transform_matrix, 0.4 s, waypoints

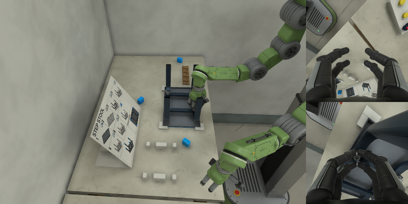R 493 -86 920, 0 0 -100, 84 54 0, 0, tips 18 -7 147, 18 8 146, -18 8 147, -18 -7 147. L 468 403 1003, 13 -11 -99, 67 74 0, 37, tips 18 26 146, 18 -27 146, -18 -26 146, -18 27 146. Base. Camera 646 819 1874, 8 -70 -71, -100 -7 -4
right matrix: -0.543 0.840 -0.005 0.493 0.840 0.543 -0.002 -0.086 0.001 -0.005 -1.000 0.920; gripper: 0.000; thumb: 0.018 -0.007 0.147; index: 0.018 0.008 0.146; middle: -0.018 0.008 0.147; ring: -0.018 -0.007 0.147
left matrix: -0.733 0.668 0.127 0.468 0.659 0.744 -0.113 0.403 -0.170 0.001 -0.985 1.003; gripper: 0.037; thumb: 0.018 0.026 0.146; index: 0.018 -0.027 0.146; middle: -0.018 -0.026 0.146; ring: -0.018 0.027 0.146
base: 0.000 0.000 0.000

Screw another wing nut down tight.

right matrix: -0.544 0.839 -0.004 0.493 0.839 0.544 -0.003 -0.085 0.000 -0.005 -1.000 0.928; gripper: 0.010; thumb: 0.018 -0.014 0.147; index: 0.018 0.015 0.146; middle: -0.018 0.014 0.146; ring: -0.018 -0.014 0.146
left matrix: -0.733 0.668 0.126 0.468 0.659 0.744 -0.113 0.403 -0.169 0.001 -0.986 1.003
